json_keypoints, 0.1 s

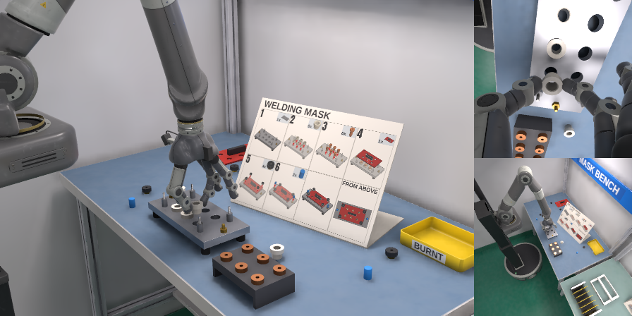R 409 -140 99, 1 0 -100, 100 3 1, 26, tips 0 -27 175, 30 97 176, 0 22 178, -30 95 176. Base. Camera -346 -1154 685, 62 70 -36, 74 -67 -3
{"arm": {"points": [407.0, -140.0, 218.5, 385.6, -140.8, 98.2, 431.8, -139.3, 98.9], "thumb": [0.0, -27.1, 175.3], "index": [30.3, 96.9, 175.5], "middle": [0.0, 22.4, 177.6], "ring": [-30.3, 94.6, 176.3]}, "base": [0.0, 0.0, 0.000]}

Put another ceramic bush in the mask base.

{"arm": {"points": [404.4, -143.2, 202.4, 390.6, -143.9, 82.2, 421.9, -142.6, 82.7], "thumb": [0.0, -15.1, 171.7], "index": [30.3, 94.4, 176.7], "middle": [0.0, 3.6, 171.0], "ring": [-30.3, 94.8, 176.2]}}
